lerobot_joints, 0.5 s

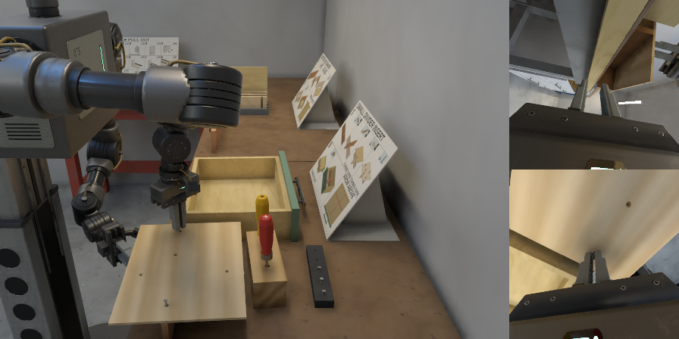R joints 90 11 -115 132 -71 -16 68, 333 -116 912, 0 0 -100, -65 -76 0, 7. L joints -10 14 -86 85 40 20 -85, 197 -97 789, 67 -74 0, 0 0 100, 24. Torso joints 805. Base. Camera 530 -995 1469, -1 91 -42, 100 2 0
{"right_j1.pos": 90.0, "right_j2.pos": 10.9, "right_j3.pos": -115.0, "right_j4.pos": 131.6, "right_j5.pos": -70.7, "right_j6.pos": -16.3, "right_j7.pos": 68.2, "right_grip.pos": 6, "left_j1.pos": -10.0, "left_j2.pos": 13.6, "left_j3.pos": -85.7, "left_j4.pos": 85.4, "left_j5.pos": 40.5, "left_j6.pos": 19.9, "left_j7.pos": -85.0, "left_grip.pos": 22, "t1.pos": 804.8, "forward.pos": 0.0, "left.pos": 0.0, "turn_left.pos": 0.0}

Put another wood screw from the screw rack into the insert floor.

{"right_j1.pos": 90.1, "right_j2.pos": 10.6, "right_j3.pos": -115.3, "right_j4.pos": 131.0, "right_j5.pos": -70.2, "right_j6.pos": -16.2, "right_j7.pos": 67.8, "right_grip.pos": 0, "left_j1.pos": -10.0, "left_j2.pos": 13.6, "left_j3.pos": -85.7, "left_j4.pos": 85.3, "left_j5.pos": 40.5, "left_j6.pos": 20.0, "left_j7.pos": -84.9, "left_grip.pos": 22, "t1.pos": 804.9, "forward.pos": 0.0, "left.pos": 0.0, "turn_left.pos": 0.0}
